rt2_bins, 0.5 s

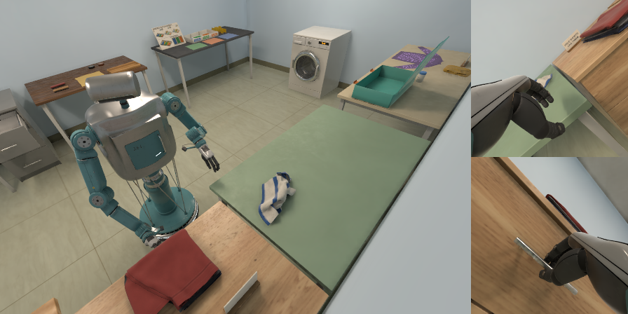R 586 -226 655, 88 -2 -47, 47 0 88, 8, tips 15 37 125, 22 59 126, 4 60 126. L 452 218 866, 34 0 -94, -94 1 -34, 46, tips 15 -16 124, 21 -77 125, 4 -77 125. Base. Camera 1235 -247 1745, -58 47 -67, 68 73 -7

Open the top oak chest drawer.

0 128 128 128 128 128 128 255 130 144 122 127 118 124 128 123 125 128 128 128 128 128 128 132 128 128 128 128 128 128 128 128 128 128 128 128
